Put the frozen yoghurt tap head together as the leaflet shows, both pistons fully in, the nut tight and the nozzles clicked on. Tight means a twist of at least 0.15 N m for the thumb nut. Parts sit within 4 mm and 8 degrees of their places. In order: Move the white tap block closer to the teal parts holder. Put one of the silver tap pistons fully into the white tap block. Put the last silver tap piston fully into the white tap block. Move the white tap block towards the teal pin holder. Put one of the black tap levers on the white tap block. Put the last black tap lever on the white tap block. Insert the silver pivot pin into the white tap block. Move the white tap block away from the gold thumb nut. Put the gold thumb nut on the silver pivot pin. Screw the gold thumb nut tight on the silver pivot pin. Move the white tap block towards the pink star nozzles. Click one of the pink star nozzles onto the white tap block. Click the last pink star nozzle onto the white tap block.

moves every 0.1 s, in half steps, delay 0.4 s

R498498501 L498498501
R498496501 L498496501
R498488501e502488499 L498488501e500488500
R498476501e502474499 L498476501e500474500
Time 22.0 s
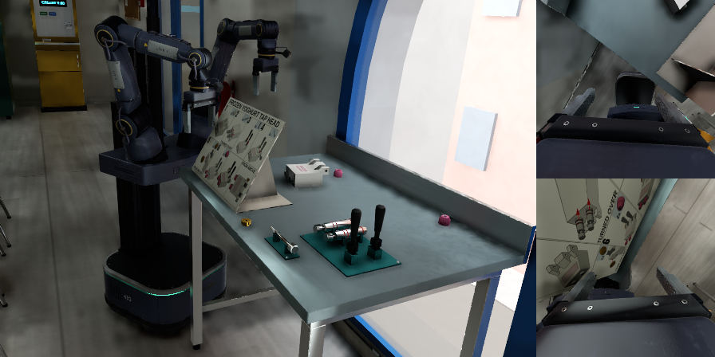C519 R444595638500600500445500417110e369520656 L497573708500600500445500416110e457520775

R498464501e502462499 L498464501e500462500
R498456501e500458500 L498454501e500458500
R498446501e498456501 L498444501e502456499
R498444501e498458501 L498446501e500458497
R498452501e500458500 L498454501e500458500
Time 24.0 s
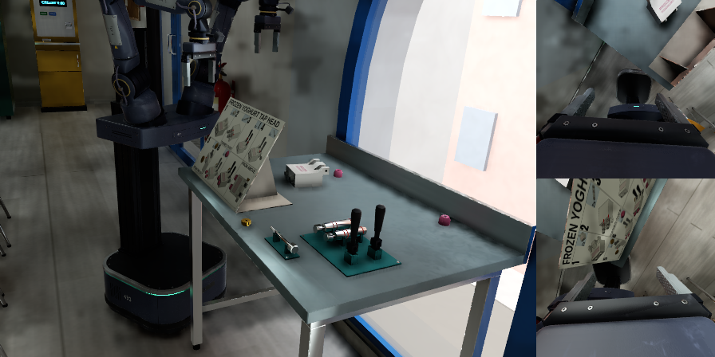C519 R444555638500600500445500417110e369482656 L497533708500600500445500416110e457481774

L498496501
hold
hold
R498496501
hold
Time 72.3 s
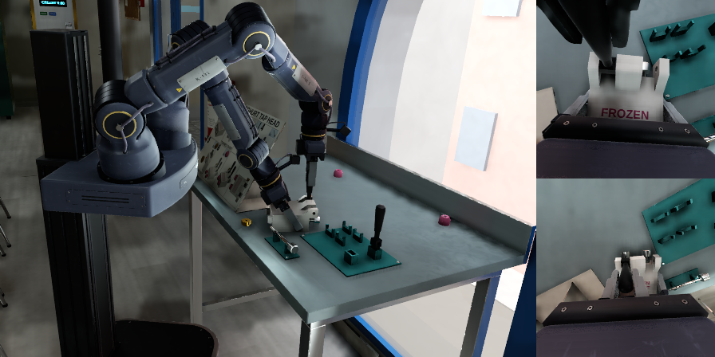C519 R533611559502600500508500400022e489508511 L525636551556583505508500400104e455518539

hold
hold
hold
R498486501
R498468501
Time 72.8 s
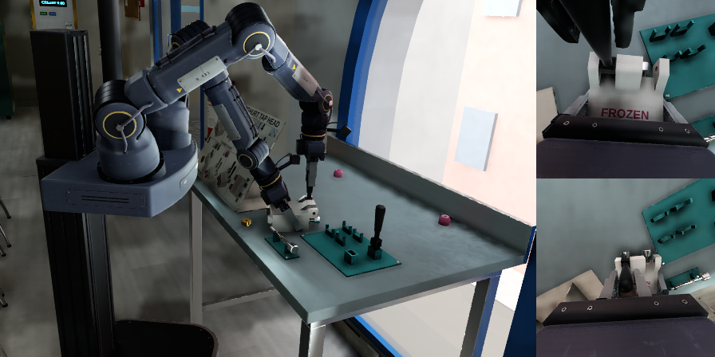C519 R533611559502600500507500400038e489508511 L525636551556583505508500400104e455518539

R499444498
R502430496500498500505
R514440477500494500500
R533466450498490501500
R548488430498486501500e512518455
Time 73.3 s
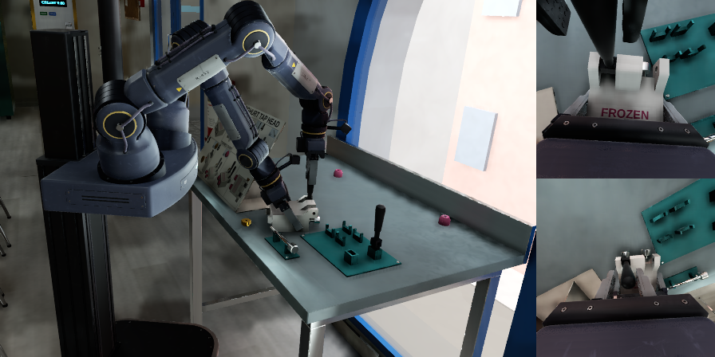C519 R533605559502600500507500400037e487505510 L525636551556583505508500400104e455518539

R555496420500484500500
R557498419500482500500
R555496423500482500500
R558498421500484500500
R559504418498484501500
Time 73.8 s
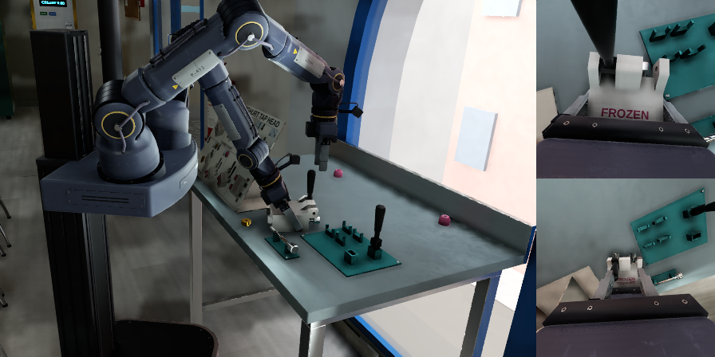C519 R541596547501600500516500401042e486505500 L525636551556583505508500400104e455518539

R559502415498484501500
R557498416499484498500
R554496422499484498500
R547502435500486500500
R536510453500490500500
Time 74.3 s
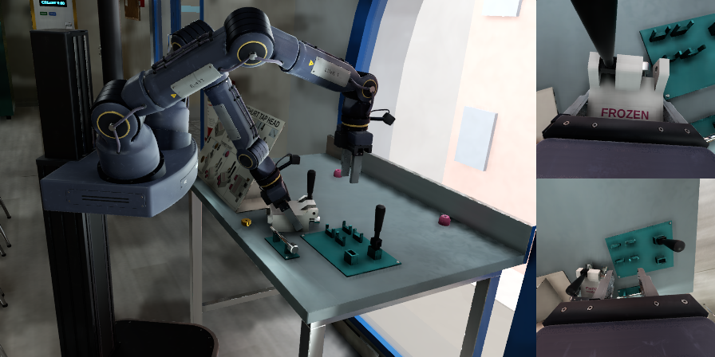C519 R557597525500600500531500405042e490514492 L525636551556583505508500400104e455518539

R516518476499494498500
R505516490
R500508497
R500502500
hold
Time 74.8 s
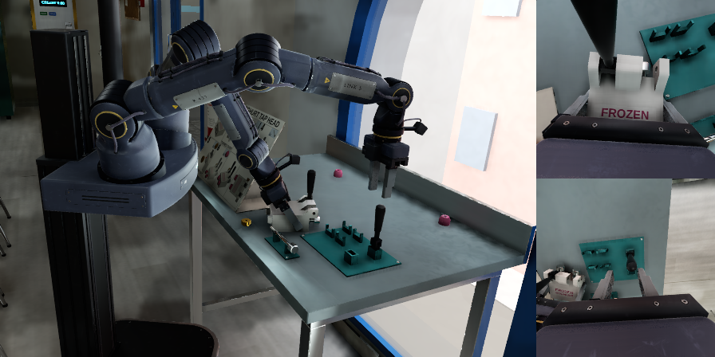C519 R570598507500600501543501410042e495524490 L525636551556583505508500400104e455518539

hold
R498498501
hold
R496502501
R494518500
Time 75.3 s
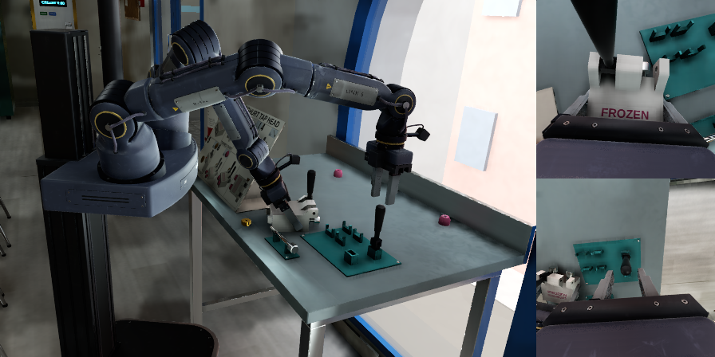C519 R571600506500600500543500410042e495525490 L525636551556583505508500400104e455518539

R495536497498500501500
R494544500
R497542503
R497536503
R498530501
R498516501
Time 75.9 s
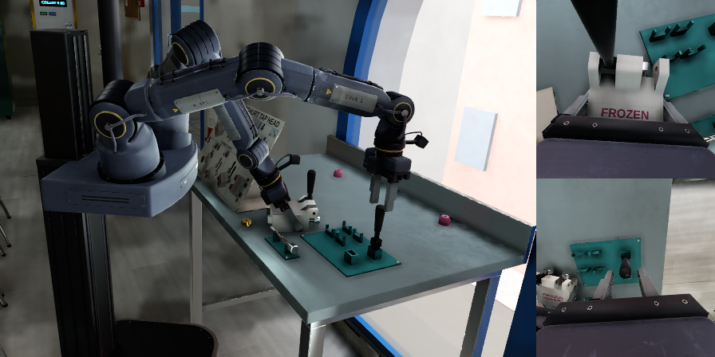C519 R570607506500600500543500410042e496528490 L525636551556583505508500400104e455518539

hold
hold
R497496503500500500460
R497498503500500500460
R498498501500500500460
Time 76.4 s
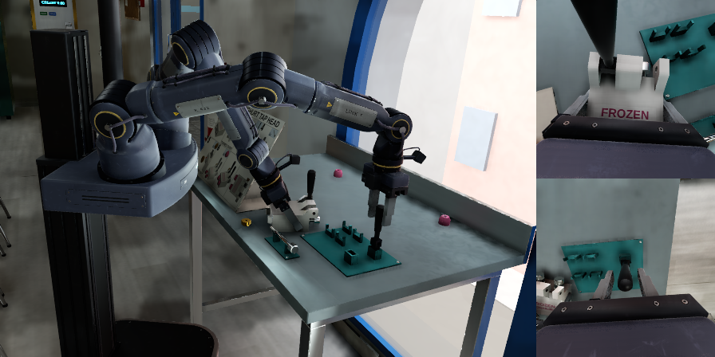C519 R570613506500600500543500410042e497531490 L525636551556583505508500400104e455518539

R498498501
R498498501500500500461
hold
R497492503
R498474504
R497454505
R494440508e489476496
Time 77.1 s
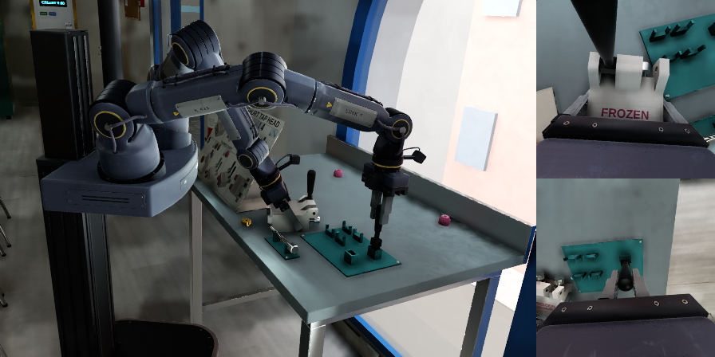C519 R570613506499600500543500410023e497531490 L525636551556583505508500400104e455518539

R485438516500504500500
R465452539500512500500
R444466564500516500500
R432476574500518500500
R428478576500520500500
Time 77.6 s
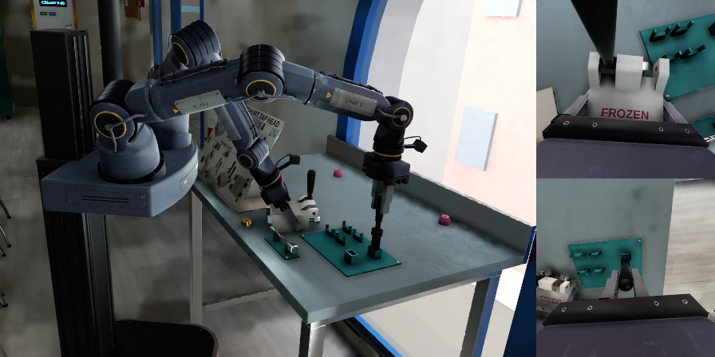C519 R569602507500600500542500409023e495525489 L525636551556583505508500400104e455518539

R428478576500520500500
R426478580501520502500
R429480580501520502500
R433482576500520500500
R442490561500518500500
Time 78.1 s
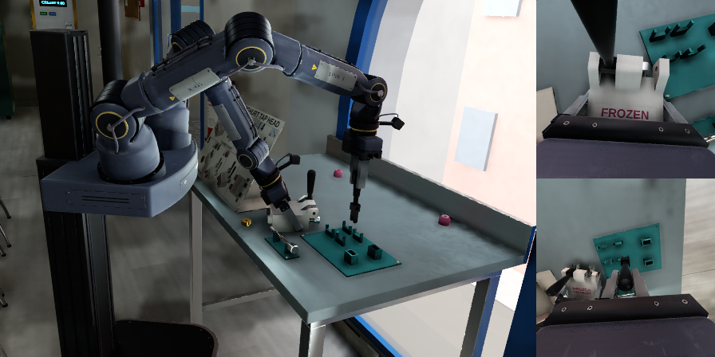C519 R552595526500600500526499403023e487508492 L525636551556583505508500400104e455518539

R453502546501514502500e492486512
R471518528e504502507
R488524513500502500500e508510506
R495518504
hold
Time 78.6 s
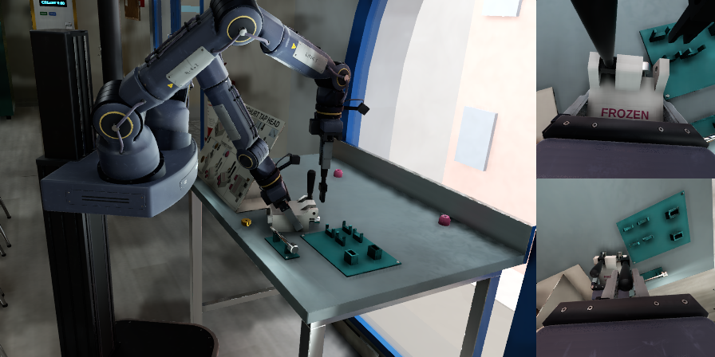C519 R536592544500600500509500400023e482499498 L525636551556583505508500400104e455518539

R497498500
R497498500
hold
hold
hold
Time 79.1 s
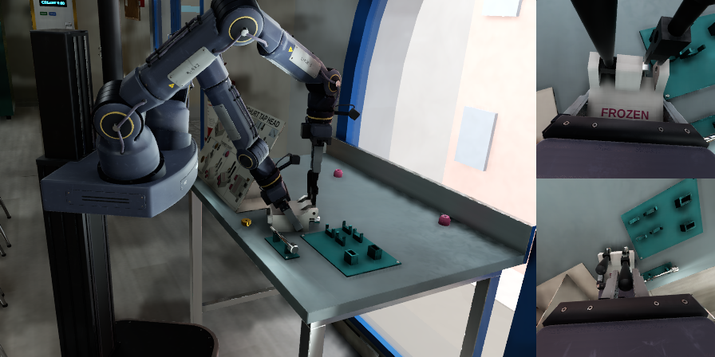C519 R534596545500600500508500400023e482500499 L525636551556583505508500400104e455518539

R498500501500502500500
R500500500498502501500
R500502500498502501500
R498506501
R498510501
R498510501
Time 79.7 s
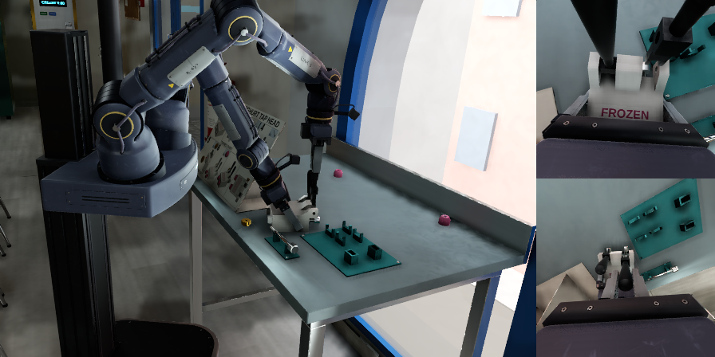C519 R534596545500600500508500400023e483501499 L525636551556583505508500400104e455519539

R498510501
R498512501
R498512501
R496510501
R496508501
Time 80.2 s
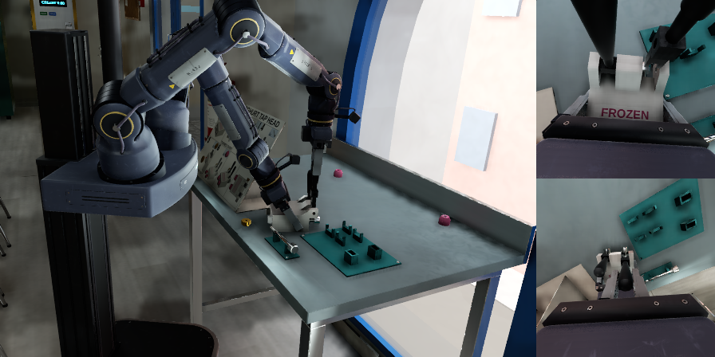C519 R534599545499600500507500400023e484502500 L525636551556583505508500400104e455518539

R497508500
R498510501
R498510501
R496510501
R496510501
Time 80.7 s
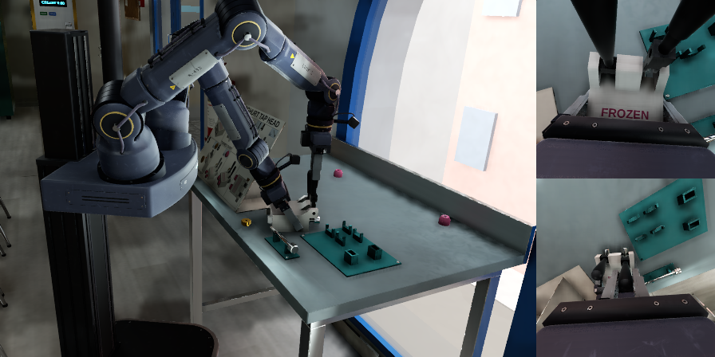C519 R534602545499600500507500400023e485503500 L525636551556583505508500400104e455518539

R497510503
R498510501
R498510501
R498508501
R498508501
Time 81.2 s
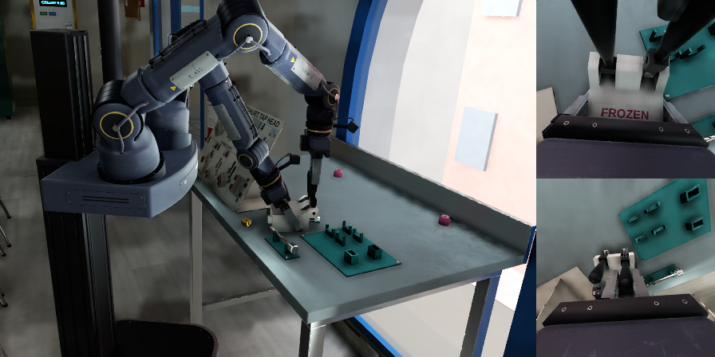C519 R534605545499600500507500400023e486504500 L525636551556583505508500400104e455518539

R498510501
R498510501
R498510501
R498510501
R498510501
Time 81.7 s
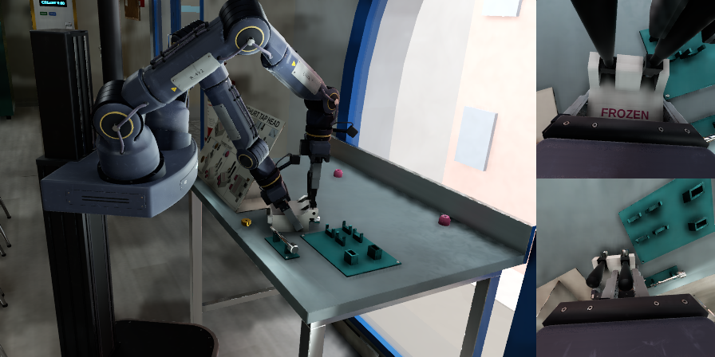C519 R534608545499600500507500400023e487506501 L525636551556583505508500400104e455518539

hold
hold
R497500500500500500515
hold
hold
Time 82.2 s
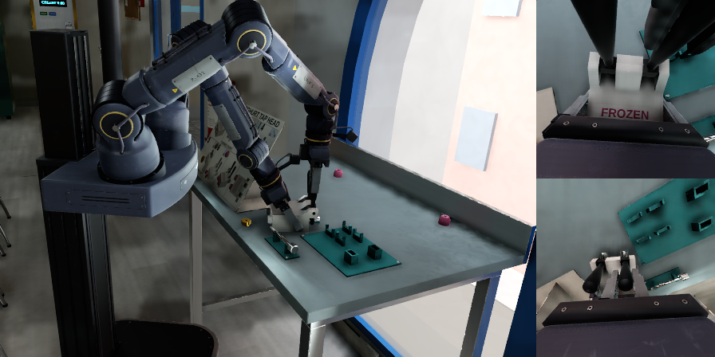C519 R534611545499600500507500400023e488507501 L525636551556583505508500400104e455518539

hold
hold
R500484503
R500464503
R500442500500498500500
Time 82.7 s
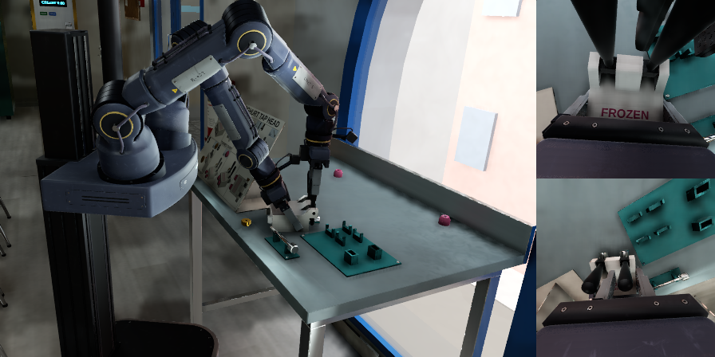C519 R534611544499600500507500400038e488507501 L525636551556583505508500400104e455518539

R499430496500496500503
R496448483507480502500
R490488467515458503500
R487514451520444504500e499522419
R485520446521442503495
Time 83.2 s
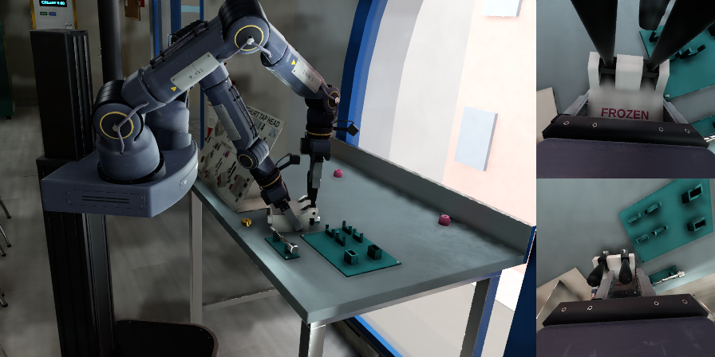C519 R534600544499600500508500400038e484502500 L525636551556583505508500400104e455518539

R487524442521442500500
R489526444523442499500
R487526448523442499500
R487524451523444496500
R488522452525444492500
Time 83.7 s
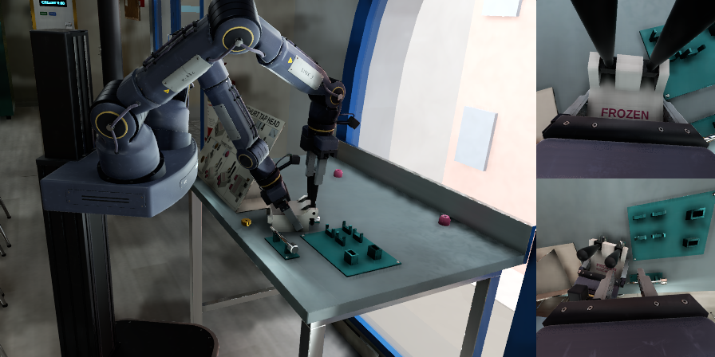C519 R532601533494599514548515413041e481506480 L525636551556583505508500400104e456518539

R488522449526444491500
R490522448526444491500
R491520450526446488500e483562441
R488522449528446486500
R487522448528448484500
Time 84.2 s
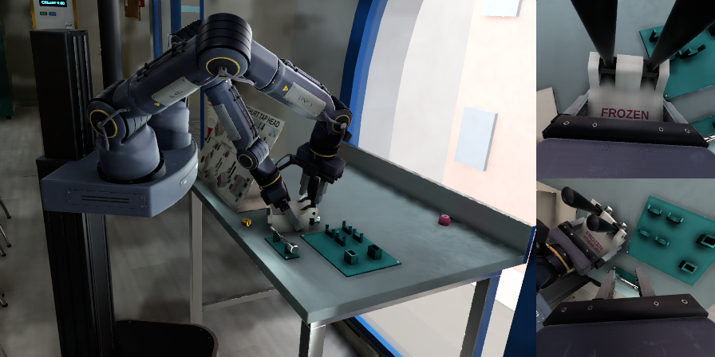C519 R528609517486594532587527460036e478518462 L525636551556583505508500400104e456518539

R487524448530448482500
R488522449530450482500
R491526455528454481500
R490532461527460482500
R490534477518472487500
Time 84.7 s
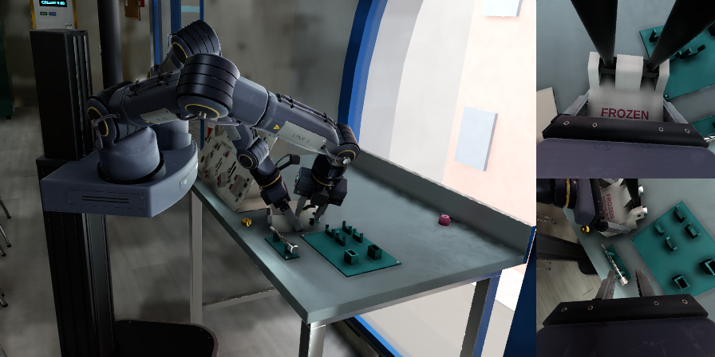C519 R526614504479587545598520507036e472533447 L525636551556583505508500400104e456518539

R492530497508486493500
R495518507
R497508505
hold
hold
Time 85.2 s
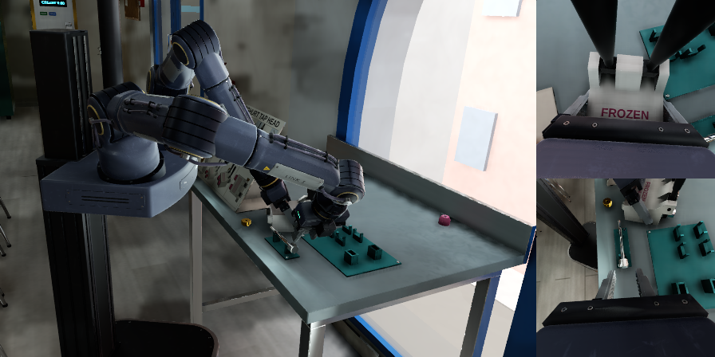C519 R524622494473579555590501543036e470546442 L525636551556583505508500400104e456518539

R497498500
hold
hold
hold
R491508511
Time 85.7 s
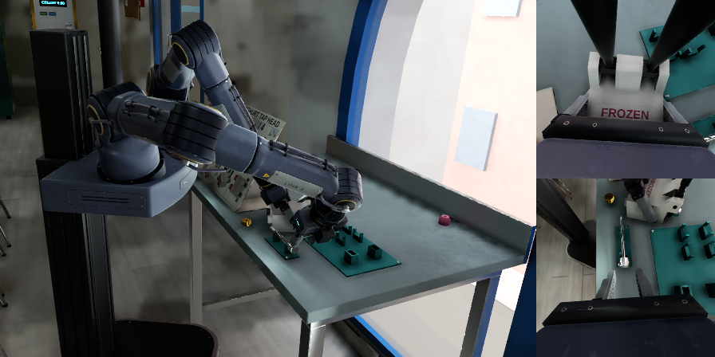C519 R523624495473579555590500543036e470547442 L525636551556583505508500400104e456518539

R484518519
R484522519
R489520518
R490518516
R492518515
R492518515
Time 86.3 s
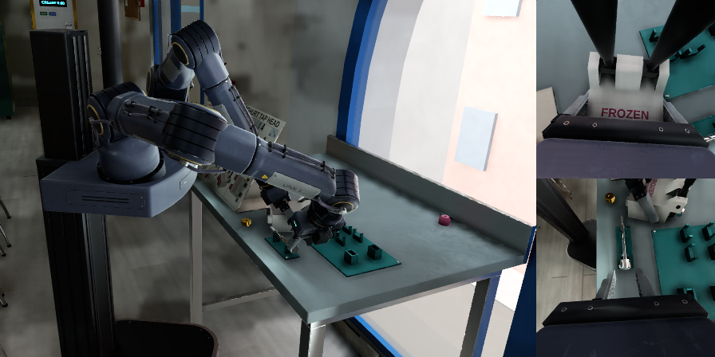C519 R522627497473579555590500543036e470548442 L525636551556583505508500400104e455518539

R492514515500500500464
R495508510
hold
hold
R498498501
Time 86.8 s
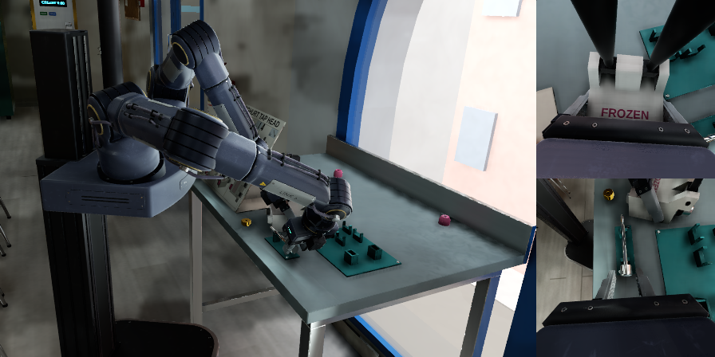C519 R519633501473579555590500543036e470551443 L525636551556583505508500400104e455518539

hold
R498494501
R498478501e497498497
R501462502500502500500
R519456491500512500500
R540462482501524502500
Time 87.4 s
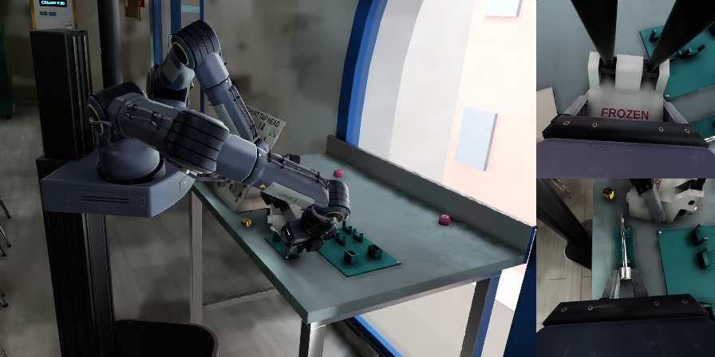C519 R519633501473579555590500543021e470551443 L525636551556583505508500400104e456518539

R562480468501534502500
R573498466500540500500
R562504486500536500500
R543504510499528498500
R522502534499516498500
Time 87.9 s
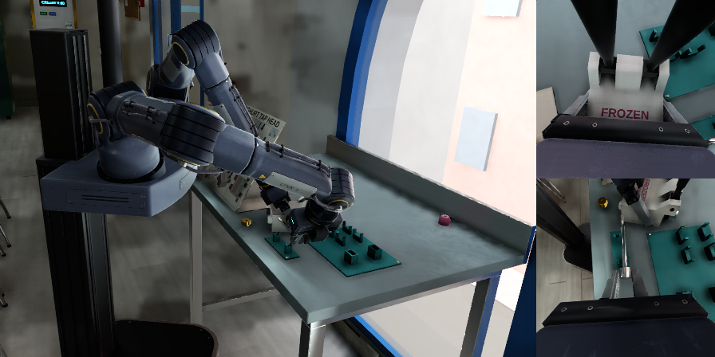C519 R525625498480579558595501532021e469548442 L525636551556583505508500400104e456518539

R504500544
R497500542
R496500535
R497500524
hold
